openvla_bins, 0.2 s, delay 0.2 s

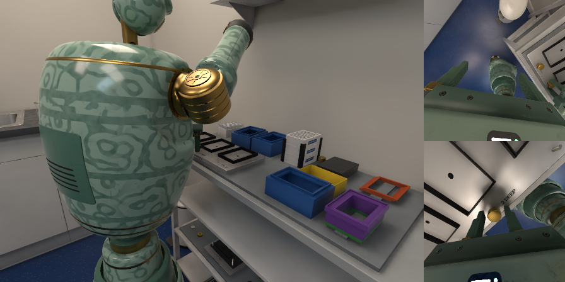R -62 24 977, -1 94 34, 2 34 -94, 42. L -348 -192 1094, -1 94 33, 96 10 -25, 110. Base. Camera 400, 1 -94 -33

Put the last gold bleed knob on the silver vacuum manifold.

129 121 126 128 128 128 98 128 128 128 128 128 128 255 128 128 128
